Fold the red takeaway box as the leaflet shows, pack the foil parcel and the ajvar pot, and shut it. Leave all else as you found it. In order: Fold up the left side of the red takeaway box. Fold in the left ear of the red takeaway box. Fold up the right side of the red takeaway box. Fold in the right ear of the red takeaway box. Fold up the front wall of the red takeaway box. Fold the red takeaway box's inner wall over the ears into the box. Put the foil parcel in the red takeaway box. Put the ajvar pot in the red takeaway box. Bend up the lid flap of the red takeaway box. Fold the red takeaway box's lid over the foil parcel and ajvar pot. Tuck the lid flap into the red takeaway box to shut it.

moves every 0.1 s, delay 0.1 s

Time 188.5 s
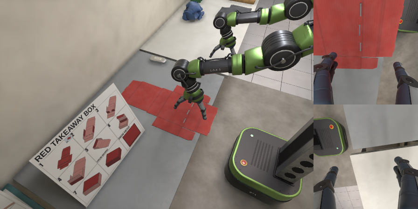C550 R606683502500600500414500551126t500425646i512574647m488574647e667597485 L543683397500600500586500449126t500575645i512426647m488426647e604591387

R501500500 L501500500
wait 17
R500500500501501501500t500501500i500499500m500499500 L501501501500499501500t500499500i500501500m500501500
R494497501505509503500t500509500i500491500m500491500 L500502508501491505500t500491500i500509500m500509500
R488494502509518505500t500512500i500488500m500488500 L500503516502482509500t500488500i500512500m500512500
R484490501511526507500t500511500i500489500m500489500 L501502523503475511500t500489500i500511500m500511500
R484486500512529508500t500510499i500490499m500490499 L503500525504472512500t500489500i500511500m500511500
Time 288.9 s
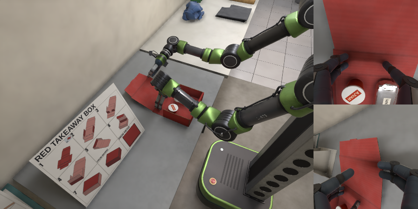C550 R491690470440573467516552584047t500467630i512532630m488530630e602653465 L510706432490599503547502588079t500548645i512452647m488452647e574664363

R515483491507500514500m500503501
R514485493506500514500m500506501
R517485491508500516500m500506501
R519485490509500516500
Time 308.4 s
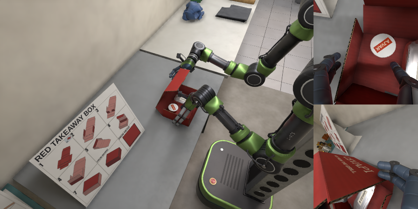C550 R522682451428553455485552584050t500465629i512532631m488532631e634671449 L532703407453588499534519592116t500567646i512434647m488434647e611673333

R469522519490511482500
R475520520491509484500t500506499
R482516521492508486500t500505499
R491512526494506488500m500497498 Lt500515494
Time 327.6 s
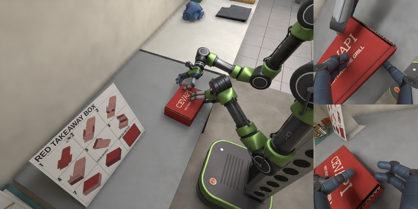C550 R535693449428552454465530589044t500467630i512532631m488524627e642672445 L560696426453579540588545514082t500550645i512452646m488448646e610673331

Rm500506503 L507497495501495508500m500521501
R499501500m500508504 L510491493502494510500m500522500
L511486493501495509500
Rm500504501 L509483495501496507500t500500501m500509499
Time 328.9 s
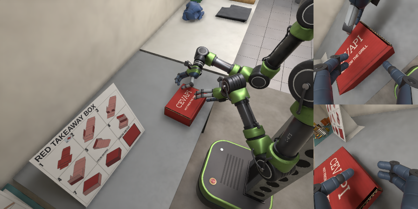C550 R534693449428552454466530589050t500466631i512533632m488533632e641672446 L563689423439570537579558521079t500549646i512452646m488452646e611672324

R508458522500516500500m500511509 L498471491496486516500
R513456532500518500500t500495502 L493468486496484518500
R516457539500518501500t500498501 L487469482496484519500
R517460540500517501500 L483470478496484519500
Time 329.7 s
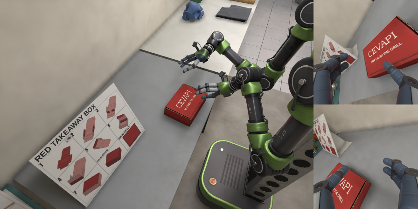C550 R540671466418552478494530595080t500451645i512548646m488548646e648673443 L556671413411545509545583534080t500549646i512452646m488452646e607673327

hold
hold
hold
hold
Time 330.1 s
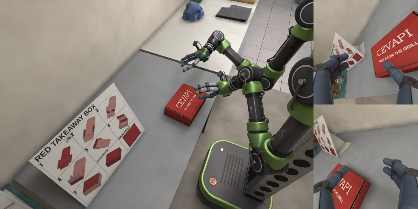C550 R540670467417552479494530595080t500451645i512548646m488548646e648673443 L553668411408539503538586535080t500549646i512452646m488452646e607673328

hold
hold
hold
hold
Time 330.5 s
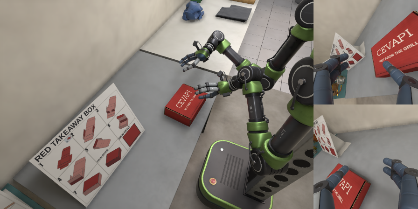C550 R540670467417552479494530595080t500451645i512548646m488548646e648673443 L553668411408539503538586535080t500549646i512452646m488452646e607673328

hold
hold
hold
hold
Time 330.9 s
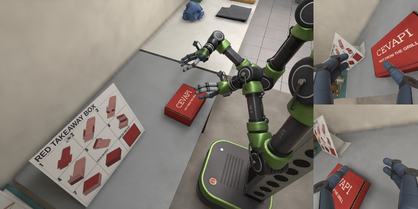C550 R540670467417552479494530595080t500451645i512548646m488548646e648673443 L553668411408539503538586535080t500549646i512452646m488452646e607673328

done
